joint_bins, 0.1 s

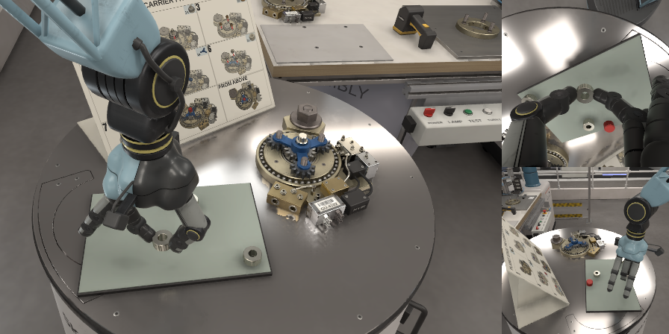R joints -11 21 31 130 -20 33 -100, 440 297 81, 1 1 -100, -92 40 -1, 23, tips 0 -25 175, 30 109 170, 0 21 177, -30 110 169. Torso joints 625. Base. Camera 508 -99 584, 10 73 -67, 99 -8 7

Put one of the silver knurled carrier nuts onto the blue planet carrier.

128 134 130 115 126 136 111 14 128 128 128 128 128 128 128 128 129 128 127 129 127 128 128 128
